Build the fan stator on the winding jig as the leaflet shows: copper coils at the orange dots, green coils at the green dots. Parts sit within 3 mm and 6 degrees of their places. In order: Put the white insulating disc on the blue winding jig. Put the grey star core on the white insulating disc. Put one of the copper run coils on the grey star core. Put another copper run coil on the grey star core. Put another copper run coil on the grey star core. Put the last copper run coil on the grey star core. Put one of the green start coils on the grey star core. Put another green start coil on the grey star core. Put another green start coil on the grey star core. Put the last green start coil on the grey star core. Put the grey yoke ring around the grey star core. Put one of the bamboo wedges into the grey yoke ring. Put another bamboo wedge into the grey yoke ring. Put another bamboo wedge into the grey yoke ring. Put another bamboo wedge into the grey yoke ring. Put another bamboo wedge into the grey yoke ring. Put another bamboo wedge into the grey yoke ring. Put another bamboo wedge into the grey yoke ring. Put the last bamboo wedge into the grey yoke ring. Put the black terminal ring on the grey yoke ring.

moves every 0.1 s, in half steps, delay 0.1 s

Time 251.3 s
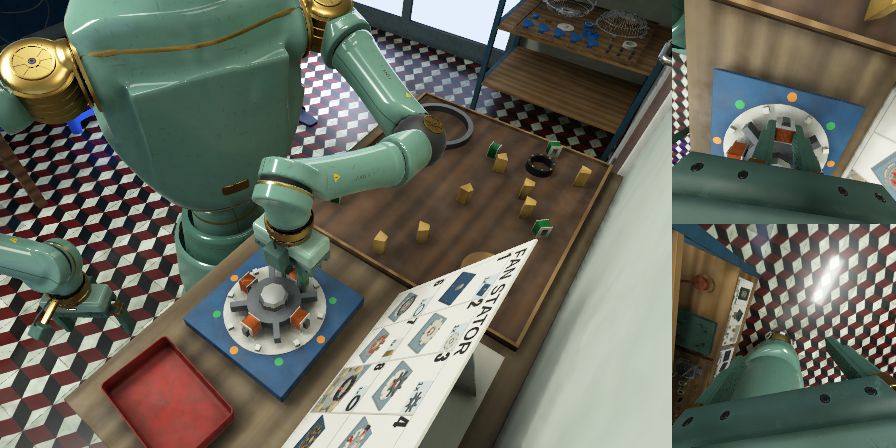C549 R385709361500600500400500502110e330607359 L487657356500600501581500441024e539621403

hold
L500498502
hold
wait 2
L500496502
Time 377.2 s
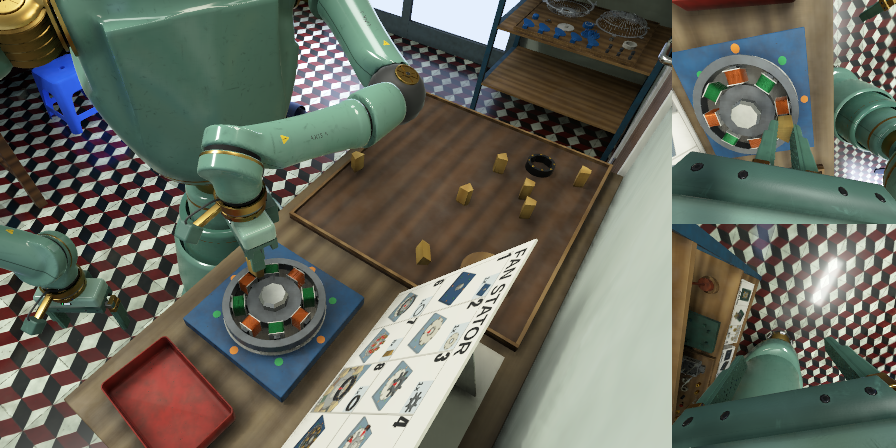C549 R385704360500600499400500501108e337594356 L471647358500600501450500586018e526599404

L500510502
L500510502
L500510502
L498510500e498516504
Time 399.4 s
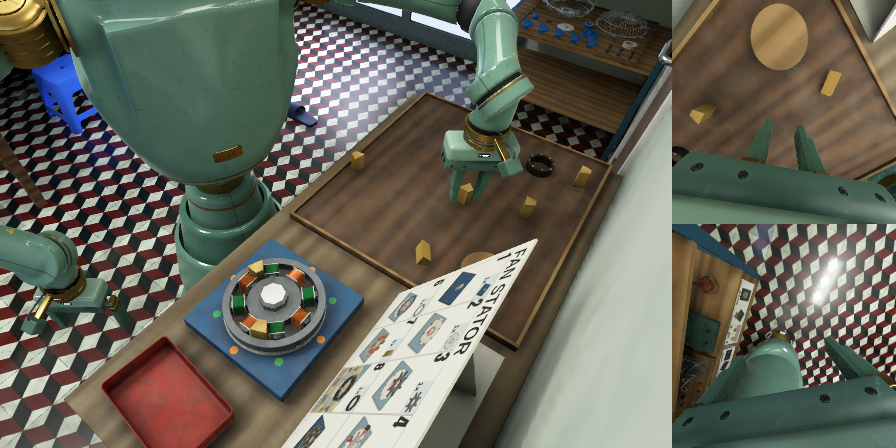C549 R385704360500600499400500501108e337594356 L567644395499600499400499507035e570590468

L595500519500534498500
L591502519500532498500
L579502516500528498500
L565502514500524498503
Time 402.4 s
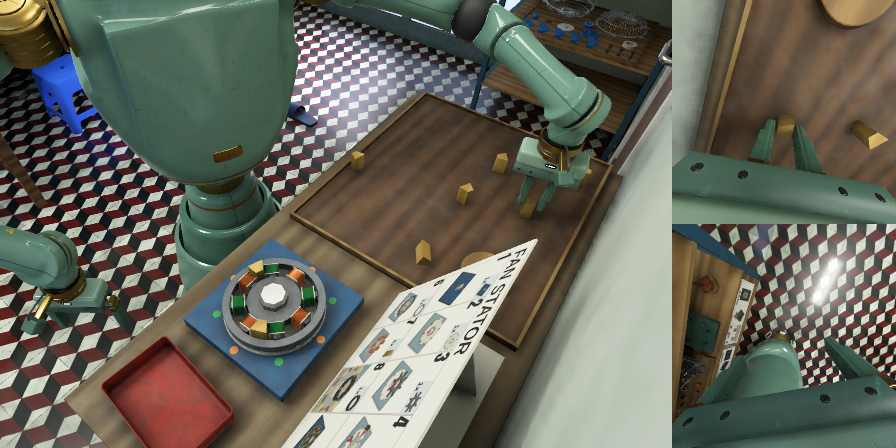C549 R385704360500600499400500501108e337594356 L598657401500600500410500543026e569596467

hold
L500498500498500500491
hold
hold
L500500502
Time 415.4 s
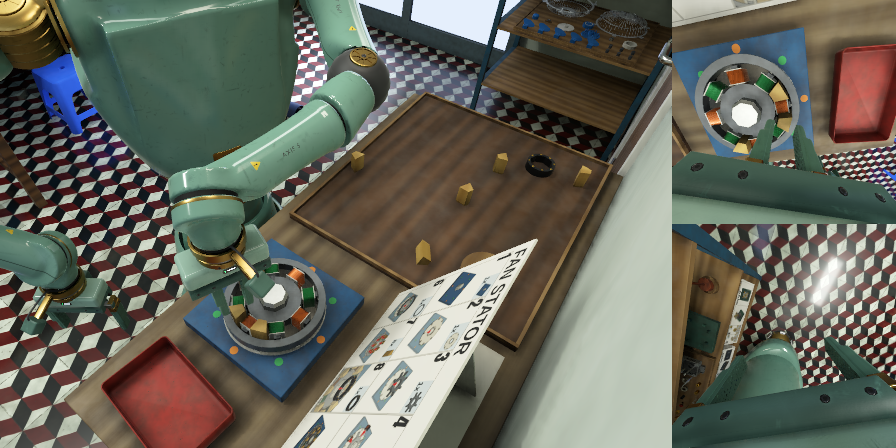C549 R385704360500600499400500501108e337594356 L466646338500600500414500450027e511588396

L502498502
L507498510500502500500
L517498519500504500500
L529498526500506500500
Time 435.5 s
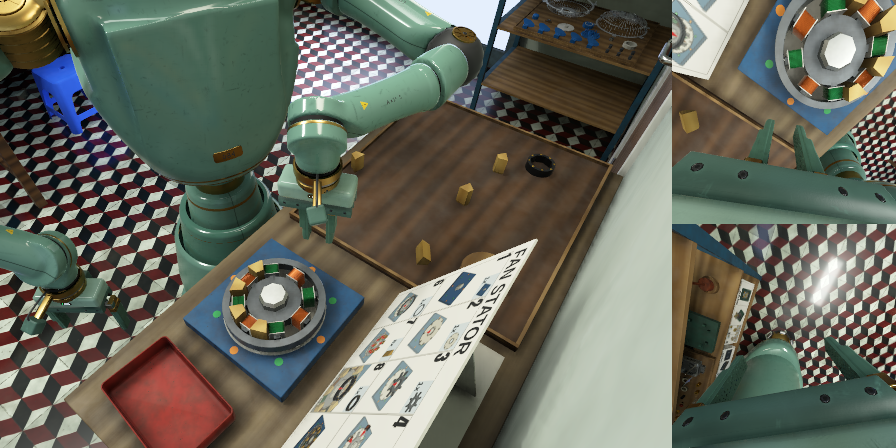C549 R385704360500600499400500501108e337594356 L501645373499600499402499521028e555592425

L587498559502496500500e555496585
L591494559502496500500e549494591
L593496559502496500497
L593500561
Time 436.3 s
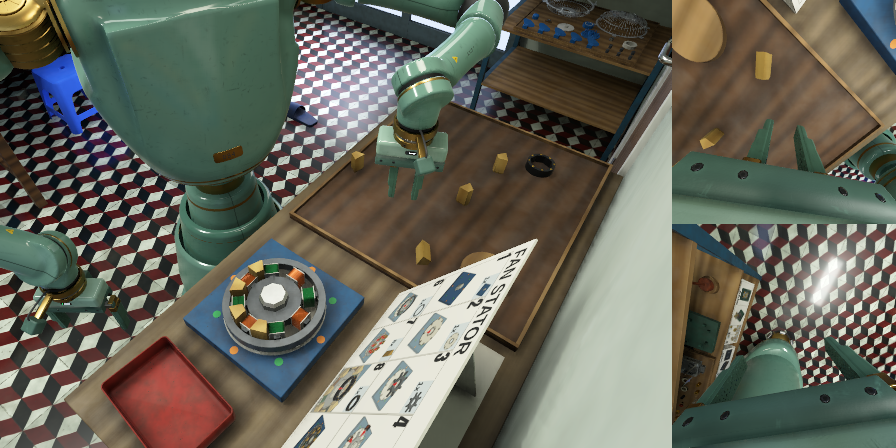C549 R385704360500600499400500501108e337594356 L538645398499600500401499516030e571588465

L587500559500496500505
L589500561500496500503
L589498561502496498500
L587498561502496498500
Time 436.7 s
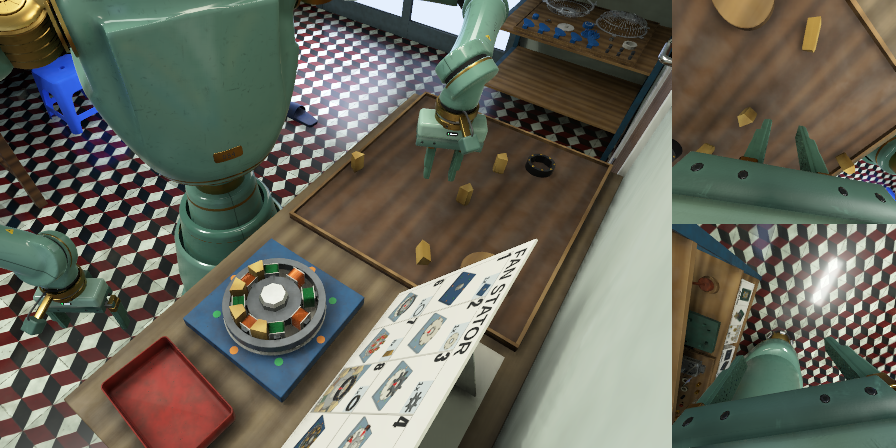C549 R385704360500600499400500501108e337594356 L554645409499600500401499514033e571585479

L585500559500496500500
L585500559500496500500
L583498557
L577500552500498498504
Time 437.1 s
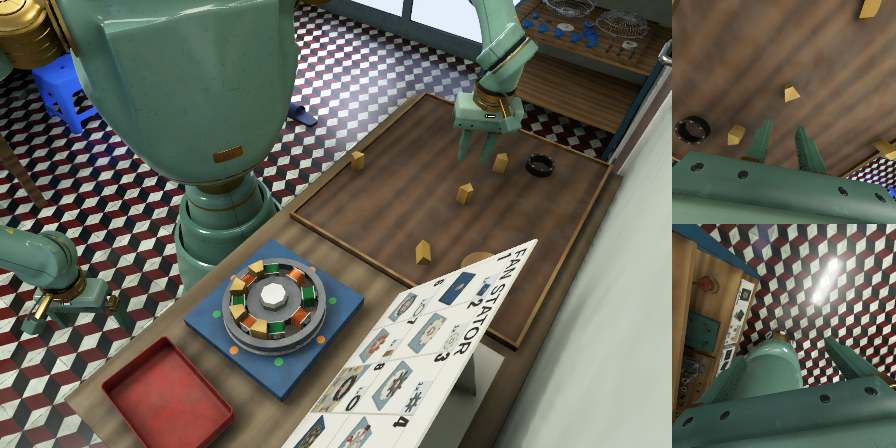C549 R385704360500600499400500501108e337594356 L573645422499600500401499511033e568581493

L570500546500496498500
L556506537500496500497
L542514528
L529522520
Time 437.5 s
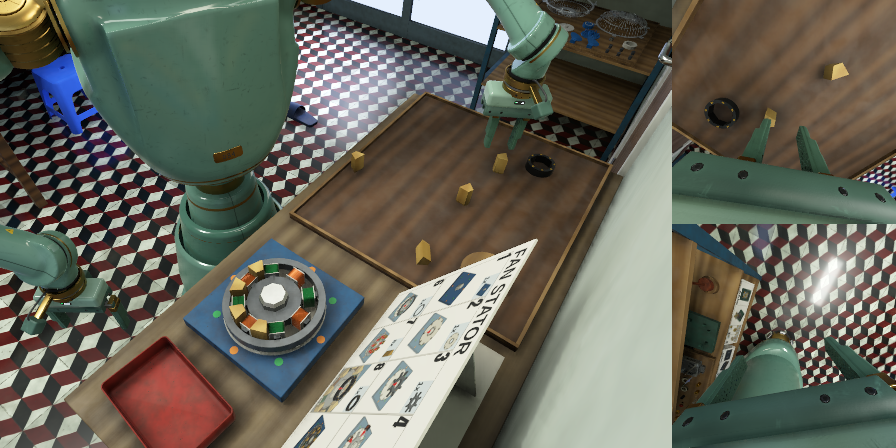C549 R385704360500600499400500501108e337594356 L588646432498600500400498509034e566578500

L515526511
L506526504
L502520502500500498500
L500512500
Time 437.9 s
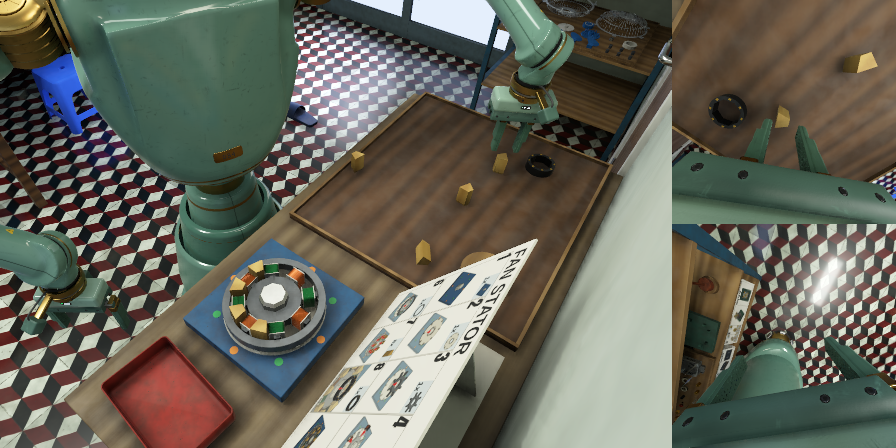C549 R385704360500600499400500501108e337594356 L591651434499600500400499509034e566579499

L500506500
hold
hold
hold
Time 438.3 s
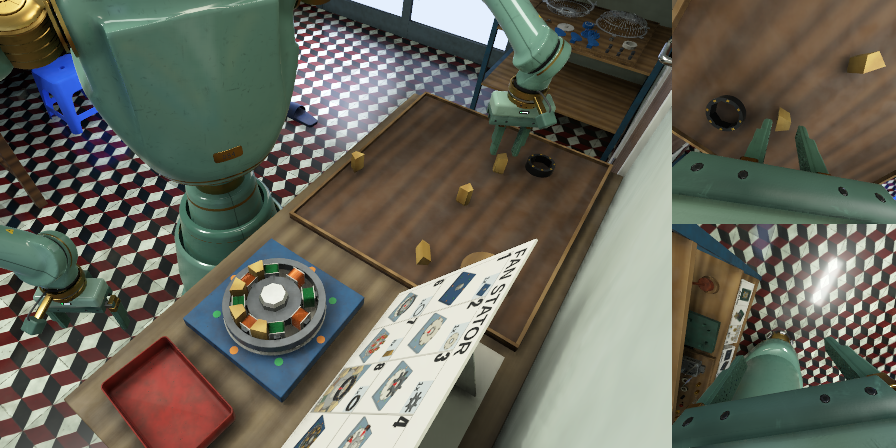C549 R385704360500600499400500501108e337594356 L592652434499600500400499509034e566579499

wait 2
L500502500
L500506500
L498510500
L498512500
L500512500
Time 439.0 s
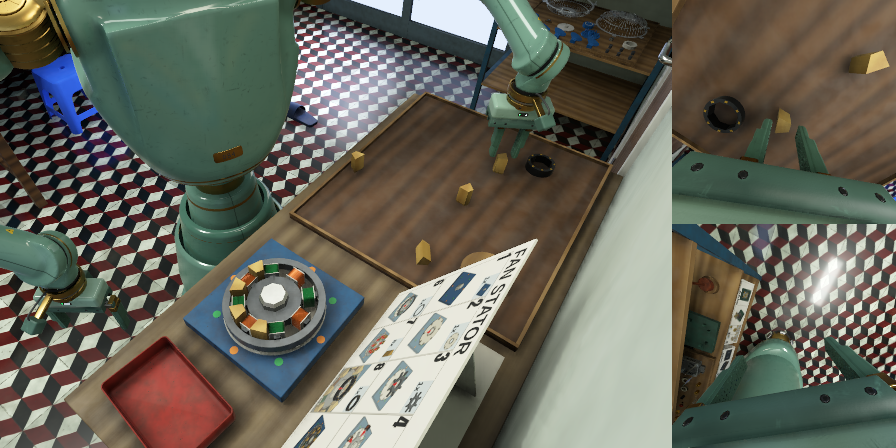C549 R385704360500600499400500501108e337594356 L591654434499600501400499509034e567580499

L500510500
L498508500
L498506502
L498504502
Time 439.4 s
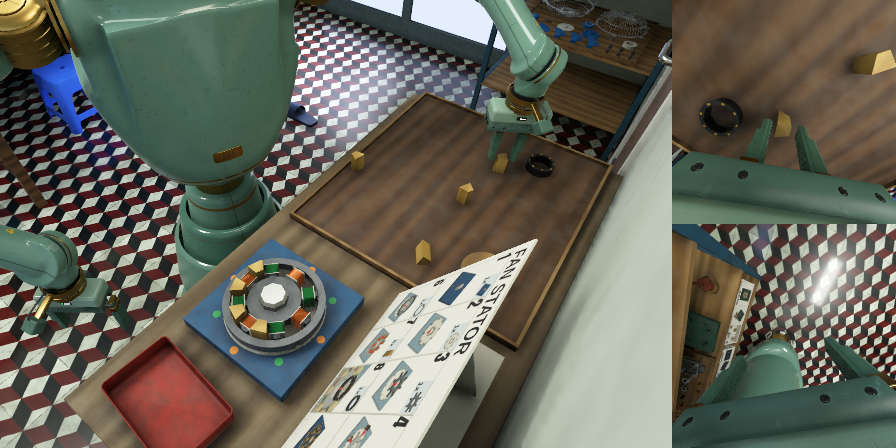C549 R385704360500600499400500501108e337594356 L591656434499600500400499509034e567580498

hold
L500500500
L500500500500500500492
hold
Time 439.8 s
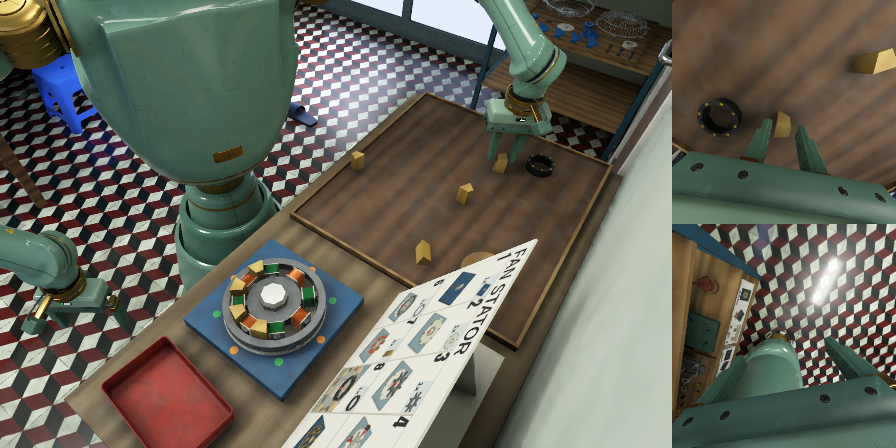C549 R385704360500600499400500501108e337594356 L591657434499600500400499509026e567580498

hold
hold
L500498500500500500491
hold
hold
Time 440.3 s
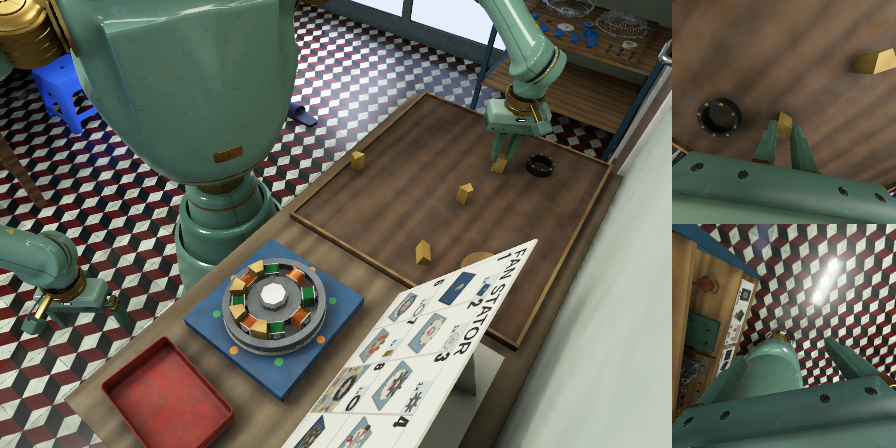C549 R385704360500600499400500501108e337594356 L591657434499600501400499509019e567581498

L500500500500500500491
hold
hold
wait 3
L498490502
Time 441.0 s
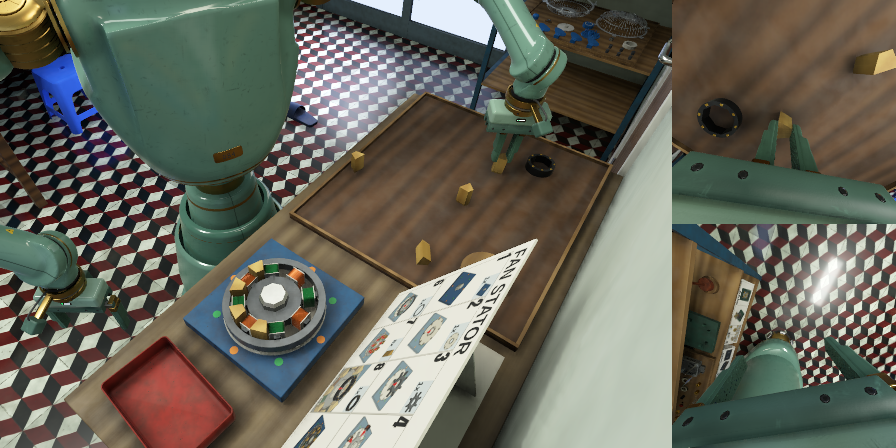C549 R385704360500600499400500501108e337594356 L591657434499600501400499509018e567581498

L498478502
L498460502
L498448502
L494438498
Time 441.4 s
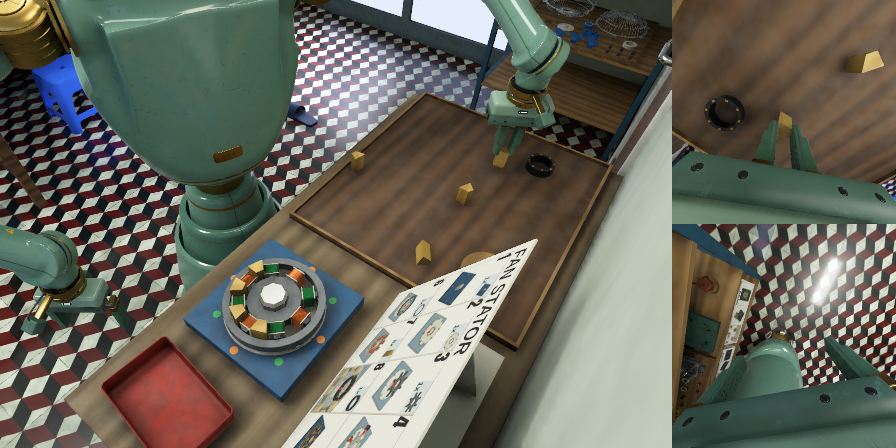C549 R385704360500600499400500501108e337594356 L591649435499600500400499509018e566579500

L486436491500504500500
L463452476500508500500
L440474459502514500500
L425490444502518502500
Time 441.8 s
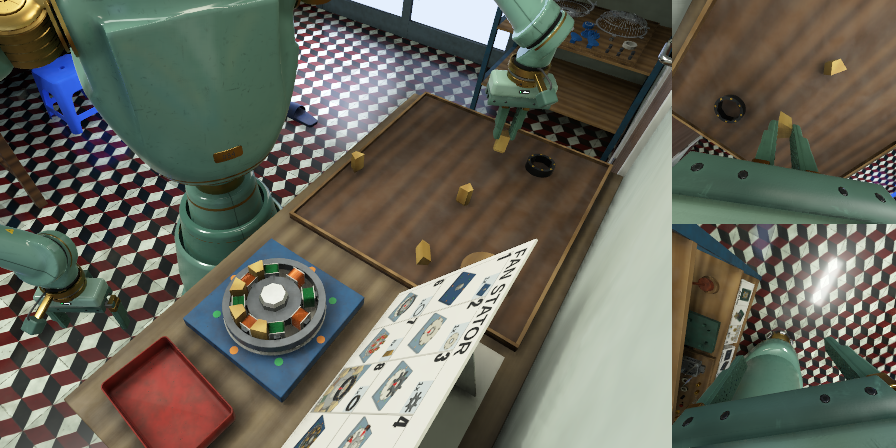C549 R385704360500600499400500501108e337594356 L586640431500600500401500513018e566577500

L419498437500518502500
L415502437500520500500
L413500439500520500500e513516441
L411498439498520502500e512514435
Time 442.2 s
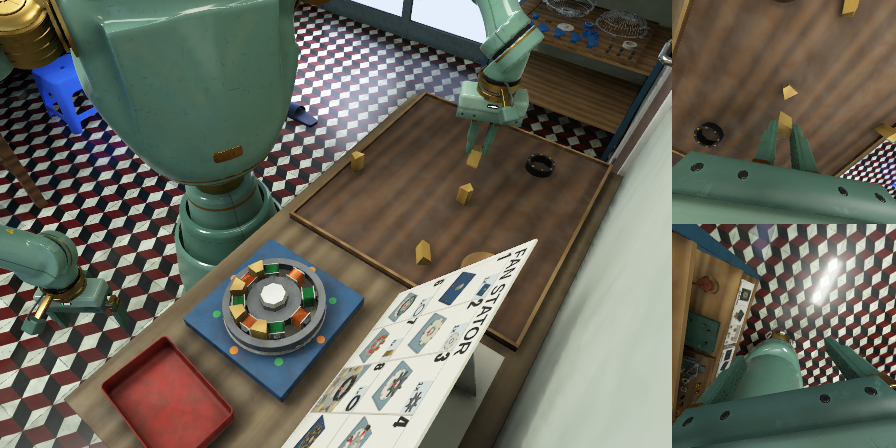C549 R385704360499600499400499501108e337594356 L569639418500600501404500527018e569582491

L411498439498518502500e510516428
L409500439500518502500
L413498439500520500500
L415498439500520500500
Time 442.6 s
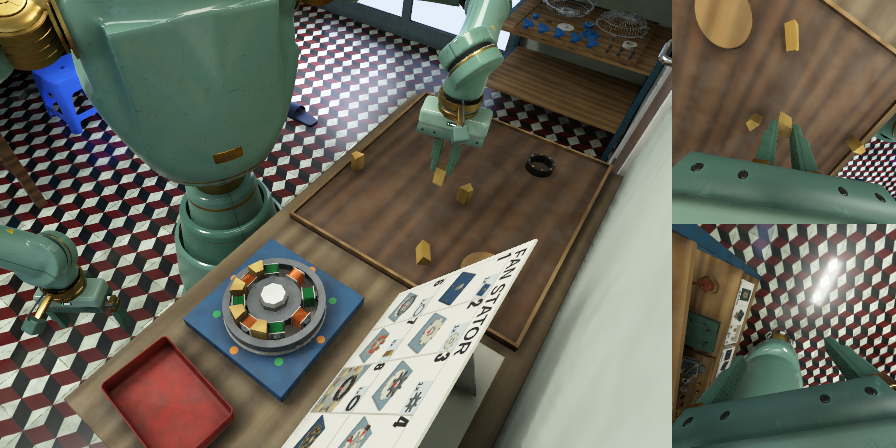C549 R385704360500600499400500501108e337595356 L550639405499600501408499540018e571585475

L419498437498520500500
L423498436498518502500
L426496434498518502500
L426498434500520500500
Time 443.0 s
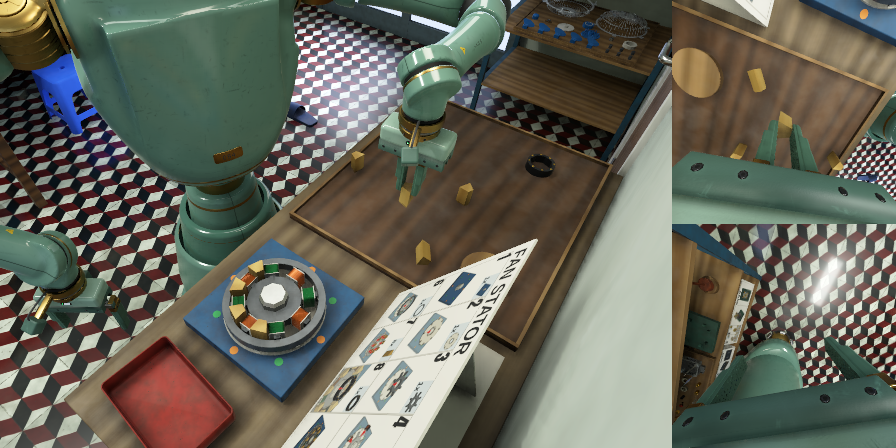C549 R385704360499600499400499501108e337595356 L531639389499600501416499554018e568588451

L426500432500520500500
L428500428498520500500
L432500424498520500500
L432500422498520502500e443514417
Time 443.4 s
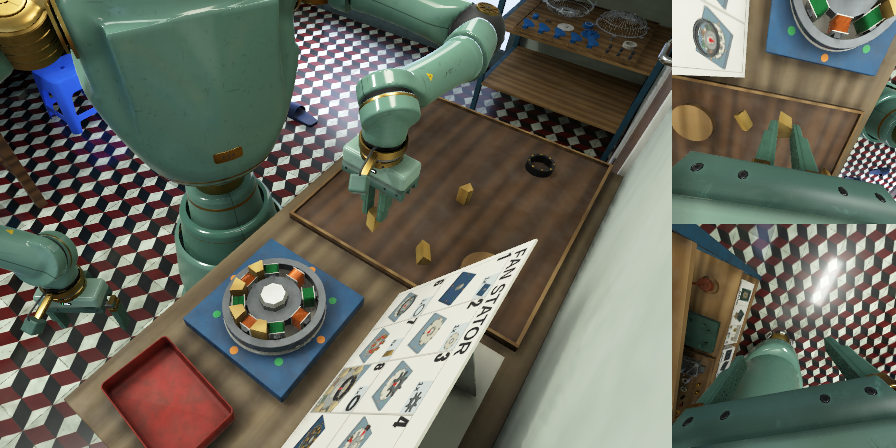C549 R385704360499600499400499501108e337595356 L518639376500600501423499564018e562589435

L432500422498518502500e438514422
L432496420498518500500e432508424
L434494418498520500500
L438494418498518500500
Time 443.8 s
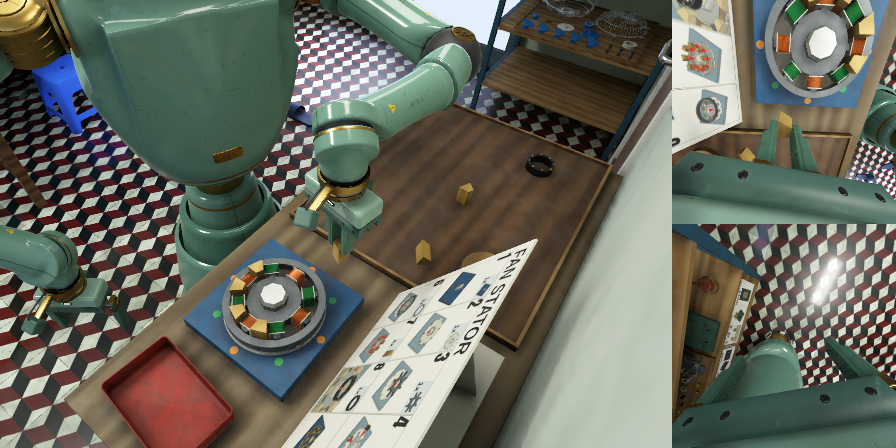C549 R385704360499600499400499501108e337594356 L502638357499600502435498576018e545591413

L442498421496516500500
L450498427496516500500
L458498436498514502500
L467500446498512502500
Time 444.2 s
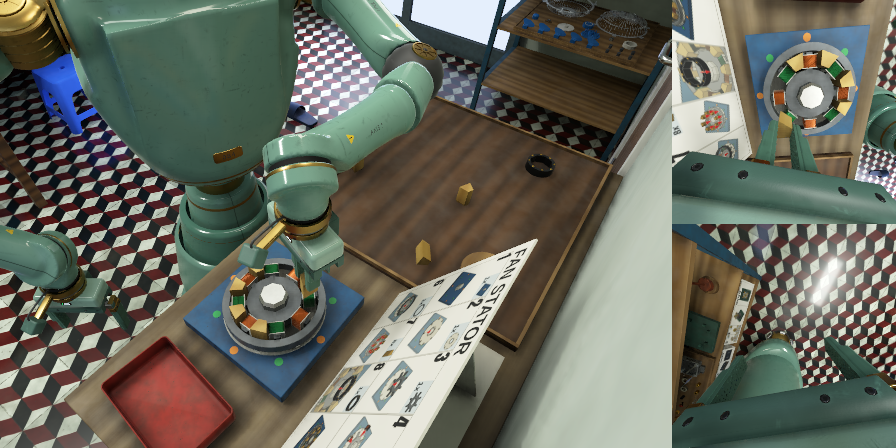C549 R385704360499600499400499501108e337594356 L492638343500600501443499582018e532590404

L472504456498510500500
L482510471498506500500
L489516483498504500500
L498518492
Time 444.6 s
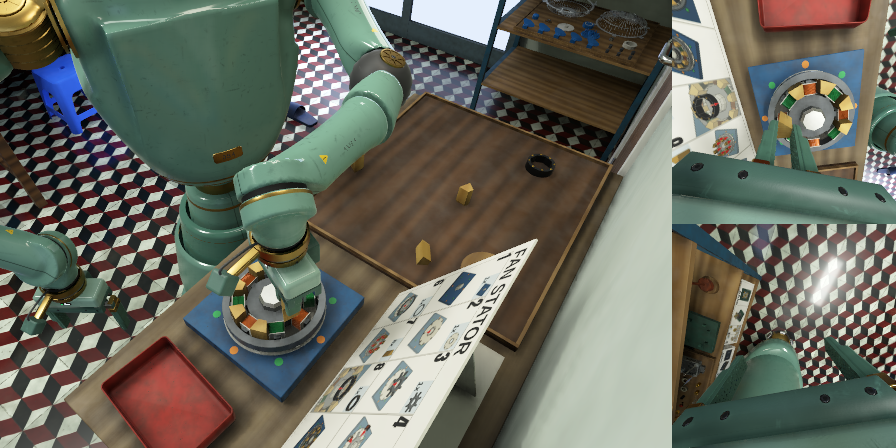C549 R385704360500600499400500501108e337594356 L486640334499600501449499586018e518591398

L504516498
hold
hold
hold
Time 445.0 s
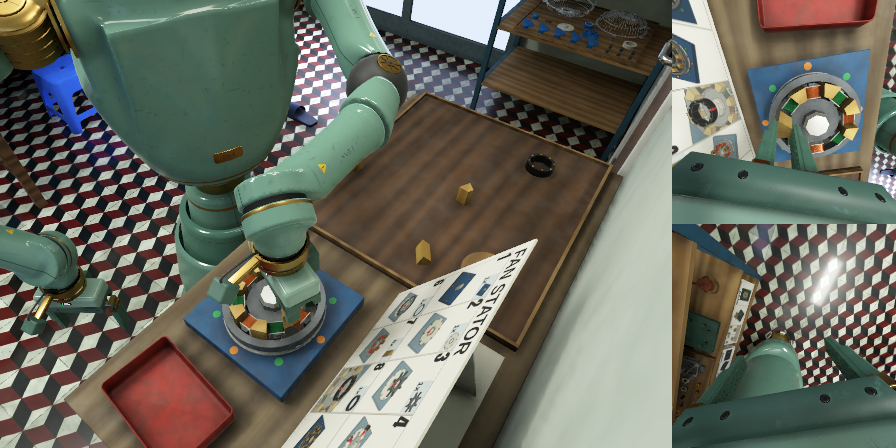C549 R385704360500600499400500501108e337594356 L487642334499600501449499586018e518592398

L500500500
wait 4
L502502500
hold
L502504502
L500504502
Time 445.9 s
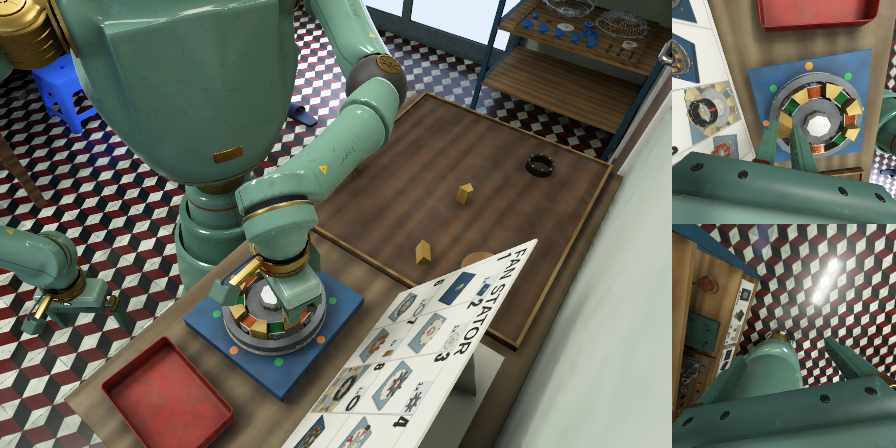C549 R385704360500600499400500501108e337594356 L487643334499600501449499586018e518592398

L500506500
L500506500
L500506500
L500504500
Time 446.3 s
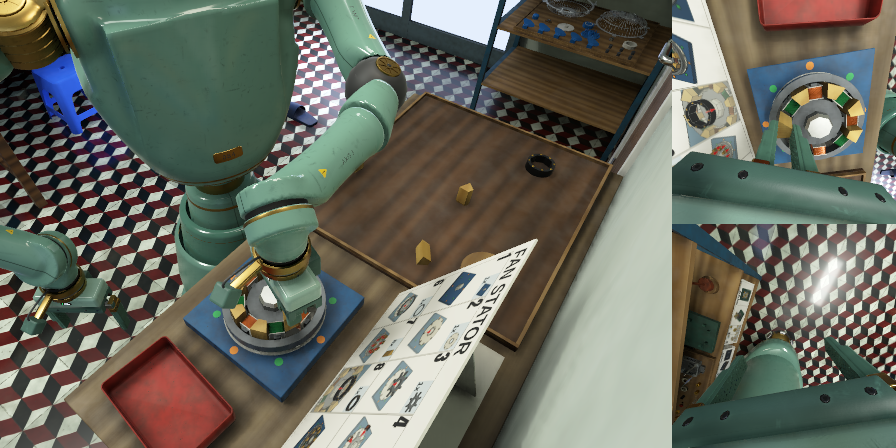C549 R385704360500600499400500501108e337594356 L487644334499600501449499586018e518593398

L500504500
L500504502
hold
L500502500
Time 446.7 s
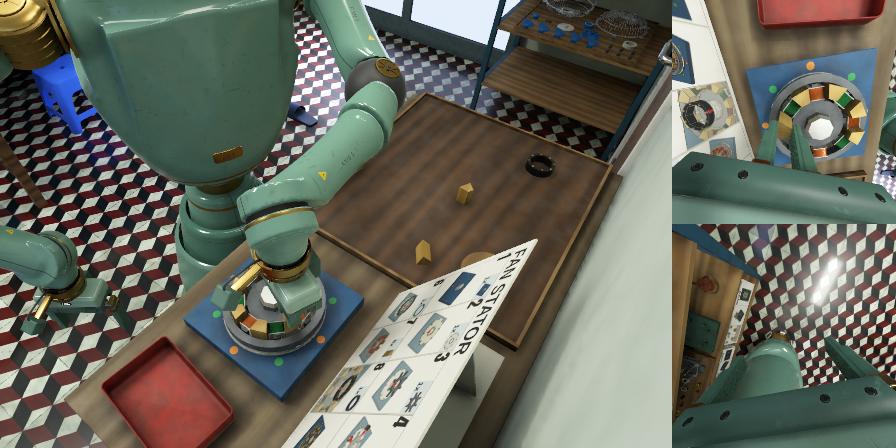C549 R385704360500600499400500501108e337594356 L487645334499600501449499586018e518593398

L500504500
L500506500
L500506502
L500506502
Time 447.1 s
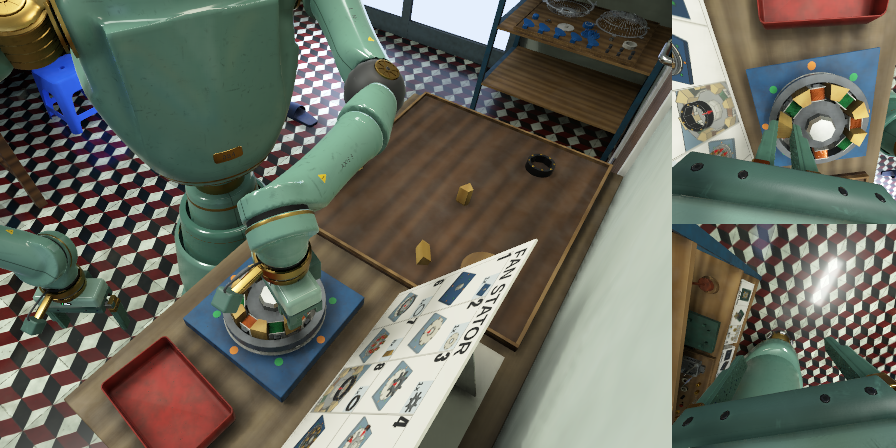C549 R385704360500600499400500501108e337594356 L487647333499600501449499586018e517594399

L500508502
L500510502
L500510502
L500508500
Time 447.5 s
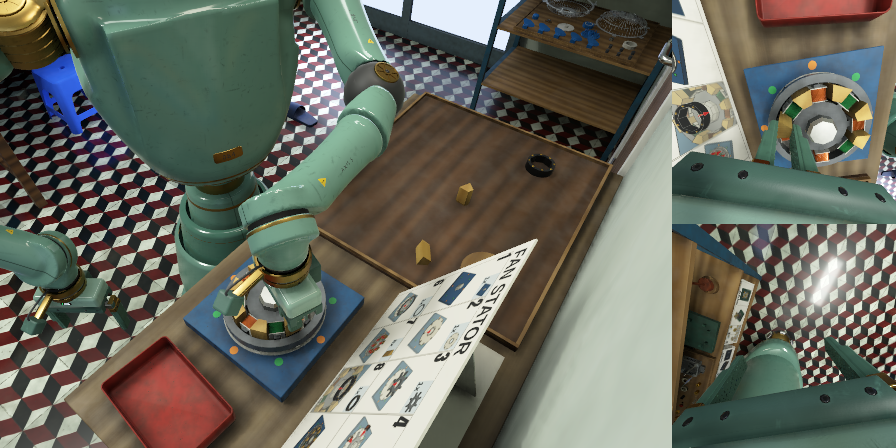C549 R385704360500600499400500501108e337594356 L487649334499600501449499586018e517595399

L500508500
L498508500
L500506502
L500504502
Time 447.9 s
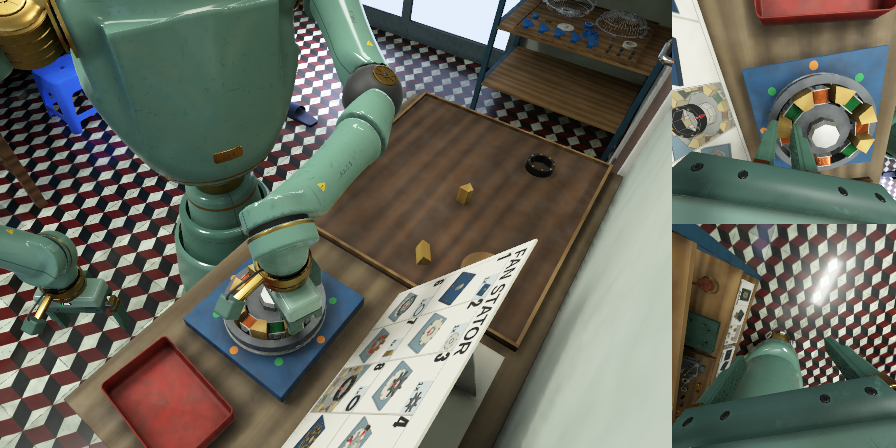C549 R385704360500600499400500501108e337594356 L487651334499600501449499586018e517596399

L500506502
hold
L498504502
hold
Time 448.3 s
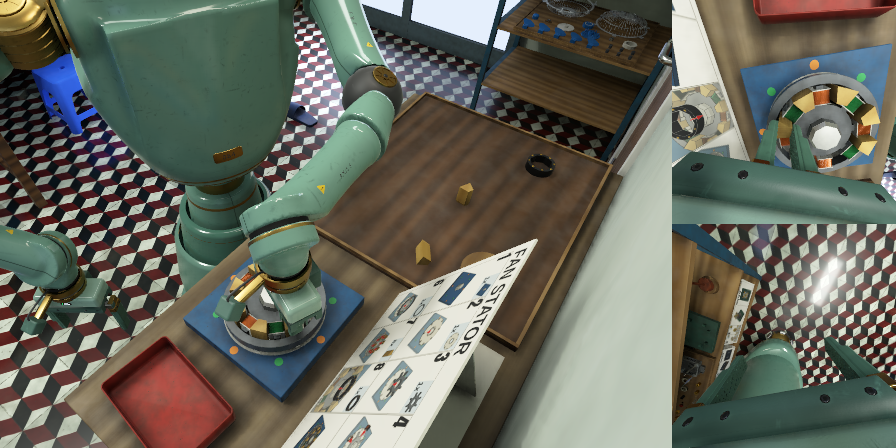C549 R385704360500600499400500501108e337594356 L487652334499600501449499586018e517597399

L500502502
L500502502
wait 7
L500502500500500500515
L500502500500500500509
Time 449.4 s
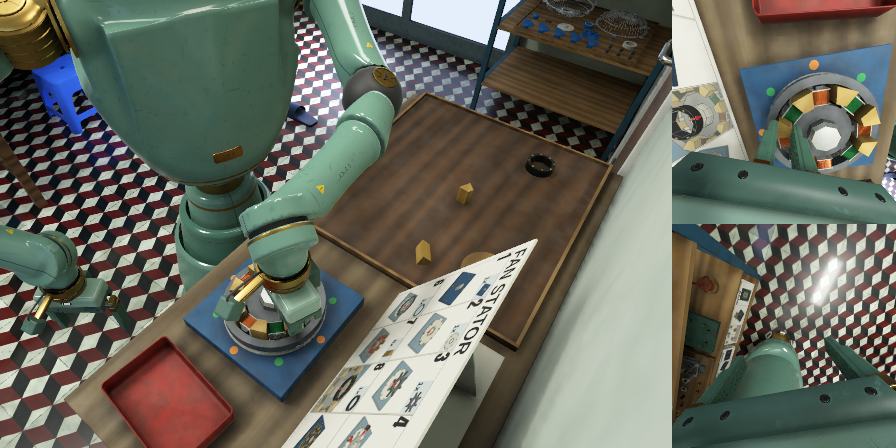C549 R385704360500600499400500501108e337594356 L487652334499600501449499586018e517597399

hold
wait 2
L500498502
L500496502
L500494502
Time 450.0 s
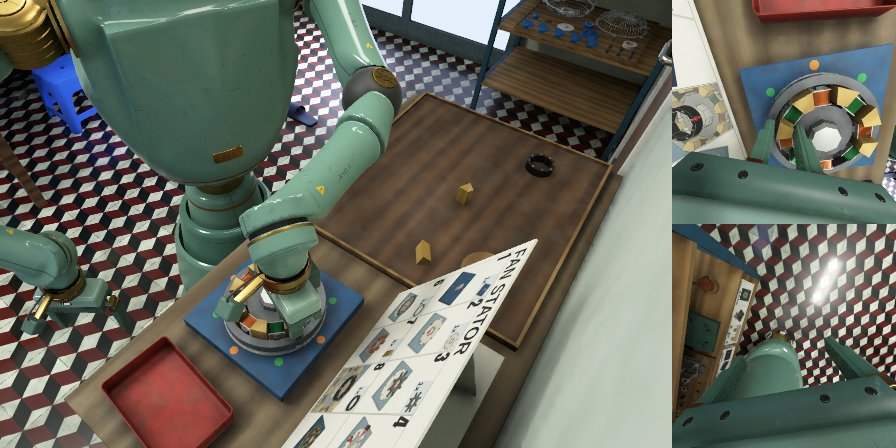C549 R385704360500600499400500501108e337594356 L487652334499600501449499586027e517597399

L500492500
L500488500
L500484500
L500482502
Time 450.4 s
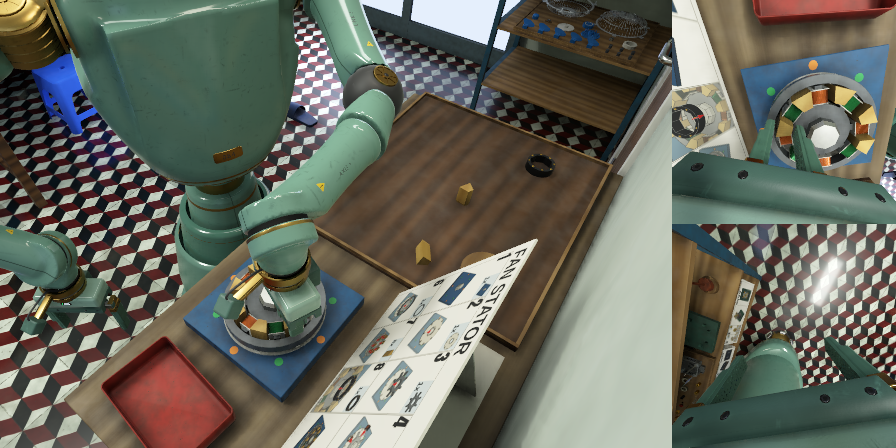C549 R385704360500600499400500501108e337594356 L487650334499600501449499586027e517596399

L498480502
L498480502
L500484500
hold
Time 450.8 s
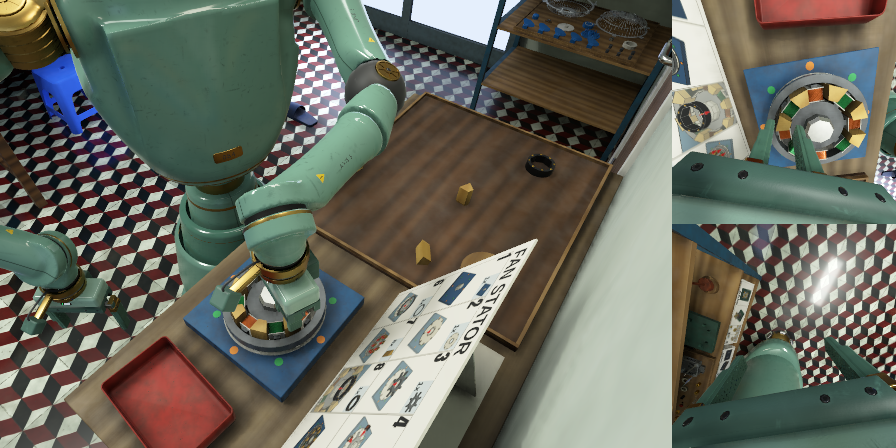C549 R385704360500600499400500501108e337594356 L486646334499600500449499586027e518595399

hold
hold
L506498508
L515496517
L524494529
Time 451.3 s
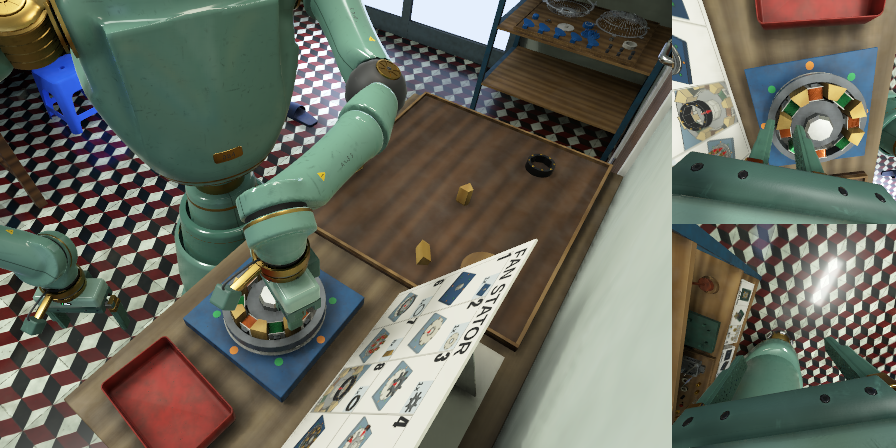C549 R385704360500600499400500501108e337594356 L487646335499600500449499586027e520594400

L532494540500502500500
L541496550
L549498559
L558498569502502500500
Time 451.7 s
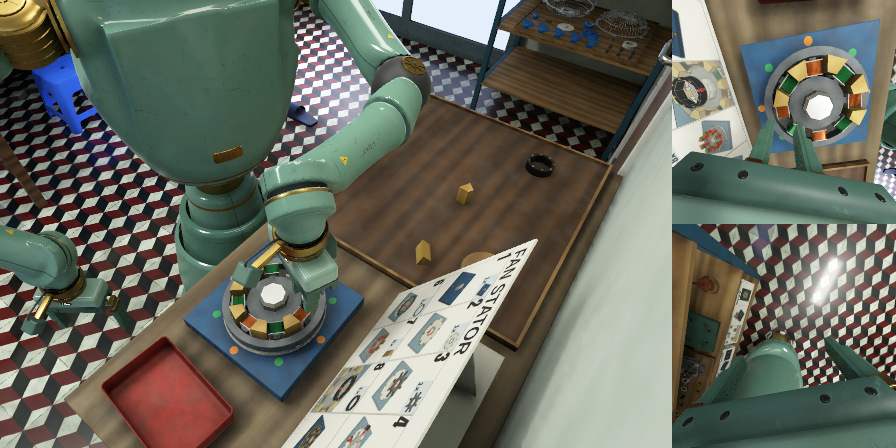C549 R385704360500600499400500501108e337594356 L493645342500600500449500586027e530595404

L562496576
L566496580502502500500
L568496582502502500500e572506574
L568496582
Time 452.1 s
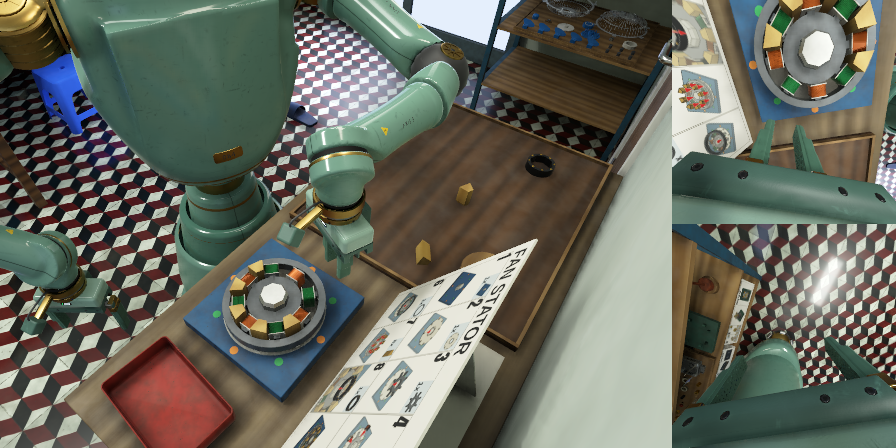C549 R385704360500600499400500501108e337594356 L508644359500600500451500587027e550596421

L566494580502502500504
L568494576
L574498574502502500500
L578500572502504500500
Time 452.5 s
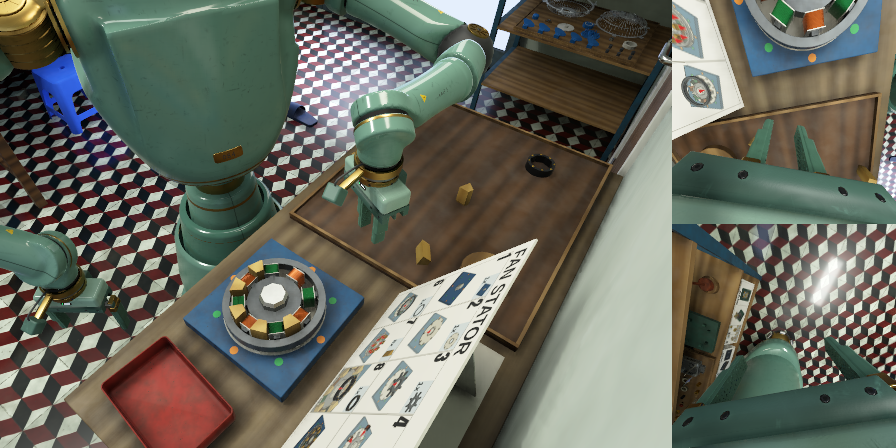C549 R385704360500600499400500501108e337594356 L522643376500600500452500588031e562596439

L580500569
L583502565502502500500
L585504563
L587504561502502500500
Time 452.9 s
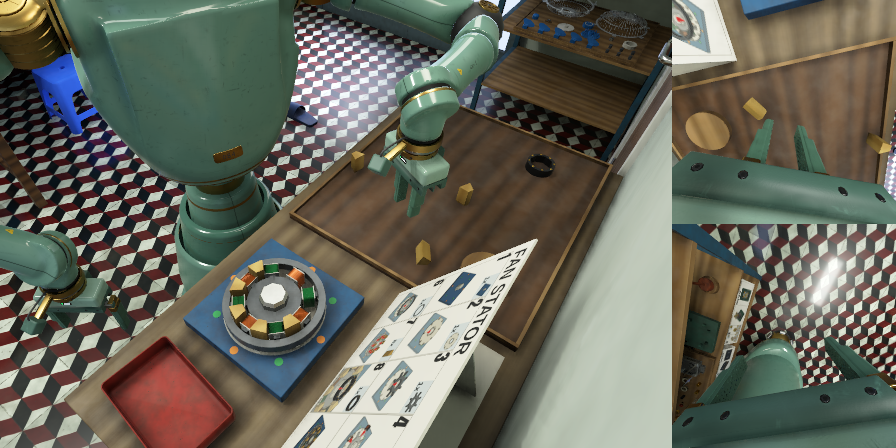C549 R385704360500600499400500501108e337594356 L537644388500600500453500588031e568594453

L585502555500502500505
L581500549500502500500
L574498544
L566498542
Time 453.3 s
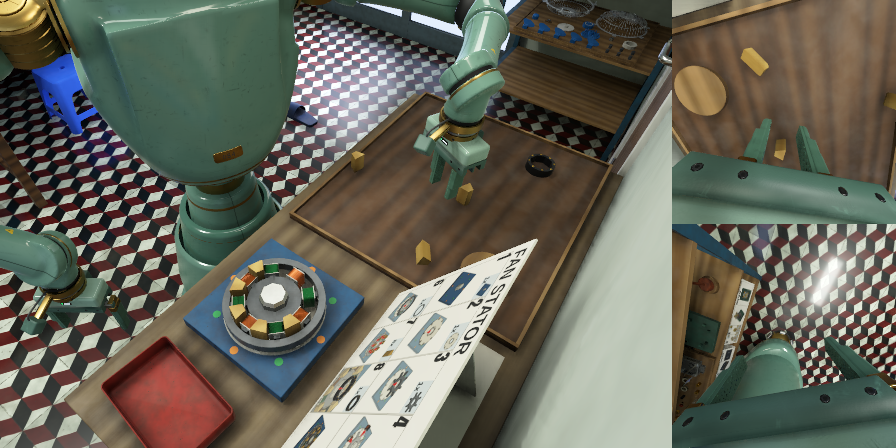C549 R385704360500600499400500501108e337594356 L555644400499600500455499589036e570592471

L558502539500502500500
L548512531
L537520522500502498503
L519526511
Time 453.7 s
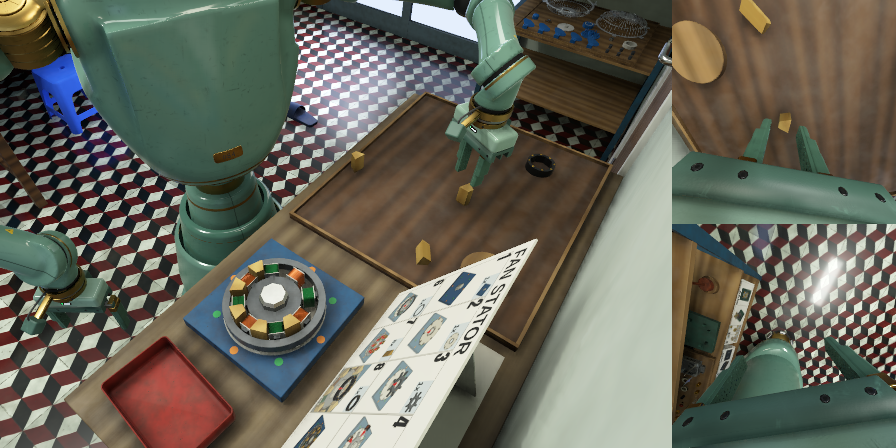C549 R385704360500600499400500501108e337594356 L568646409499600500456499590036e570589481

L506528502502500500495
L498524498
L498516500
L498508502
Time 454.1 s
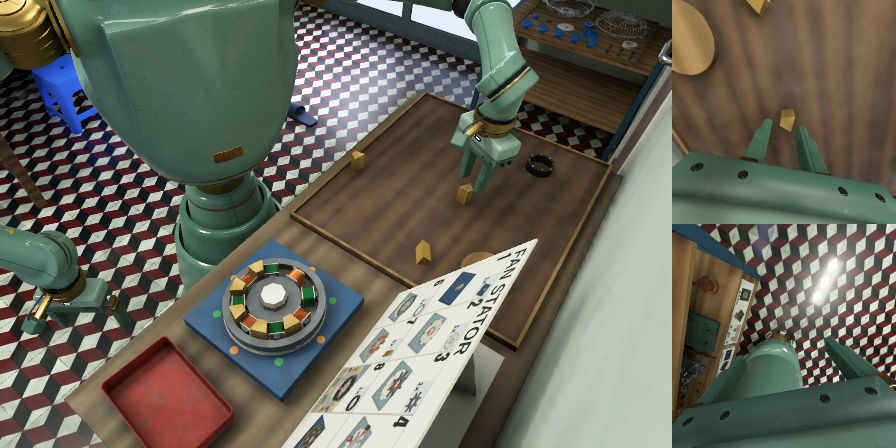C549 R385704360500600499400500501108e337594356 L570651409499600501456498590034e570591481

hold
L500500500
hold
hold
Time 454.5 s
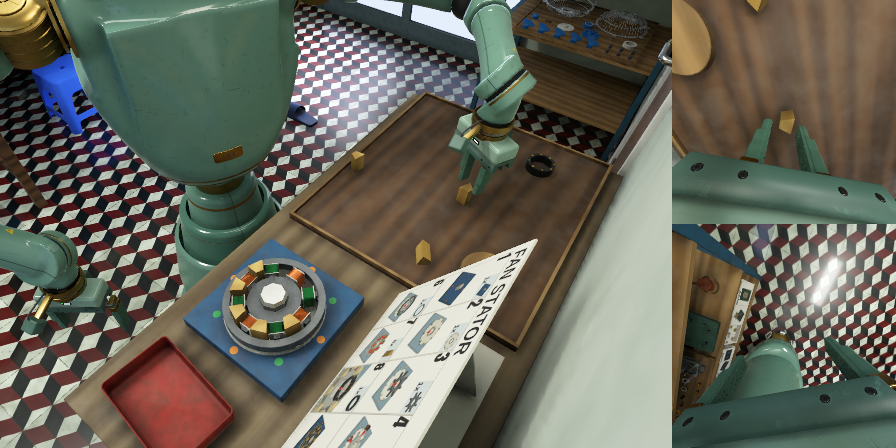C549 R385704360500600499400500501108e337594356 L570652409499600501456499590034e570591481

hold
L500500504
L500502506
L498506508
L498508506
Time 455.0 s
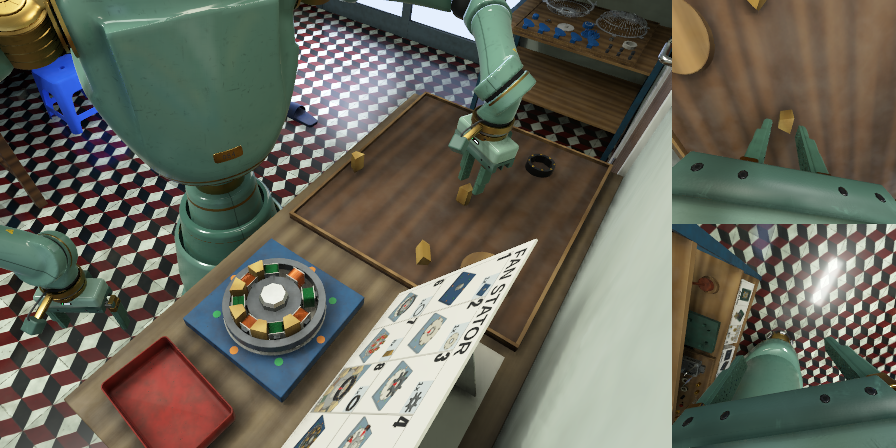C549 R385704360500600499400500501108e337594356 L569653410499600501456499590034e570591482

L498510504
L498510502
L498510500
L498508500
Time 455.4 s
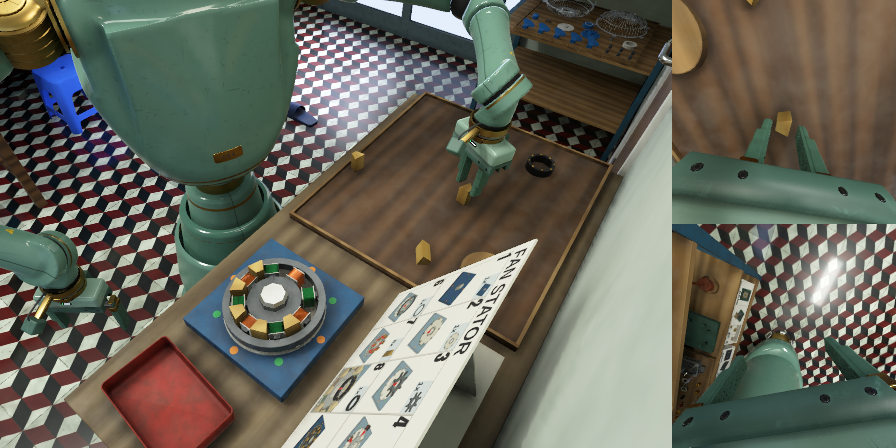C549 R385704360500600499400500501108e337594356 L569655411499600501456499590034e569592482

L500506500
L502504500
hold
hold
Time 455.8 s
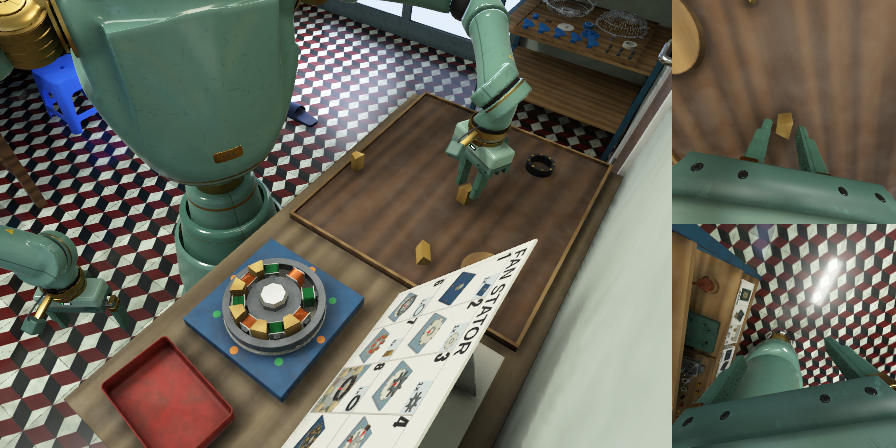C549 R385704360500600499400500501108e337594356 L569656411499600501456499590034e569592482

L498500500498500500492
hold
hold
hold
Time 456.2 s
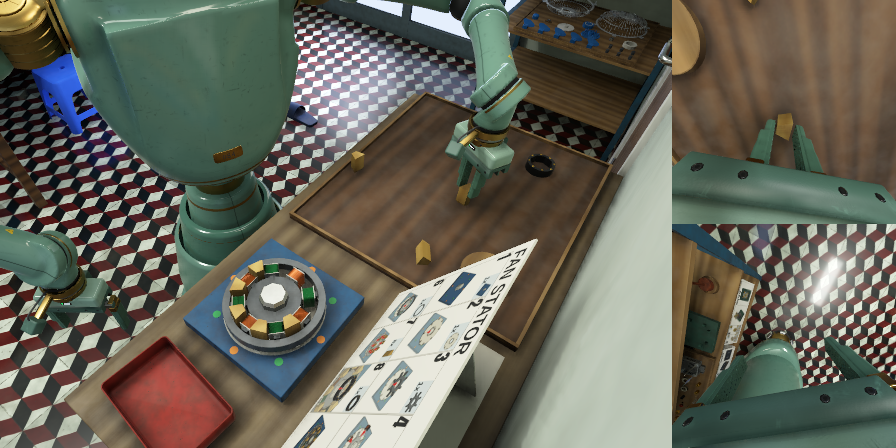C549 R385704360500600499400500501108e337594356 L569656410499600500456499590026e569592482

L500498502500500500491
hold
hold
L500500500500500500491
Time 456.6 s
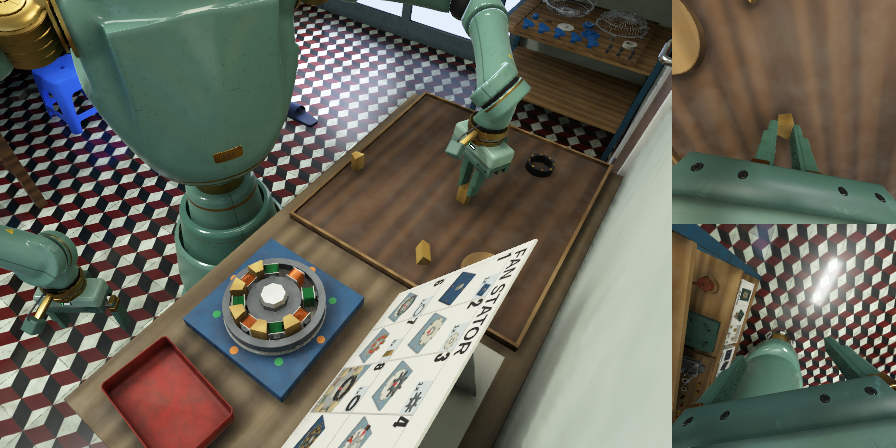C549 R385704360500600499400500501108e337594356 L569656411499600500456499590019e569592482

hold
hold
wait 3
L500488502
L502476502
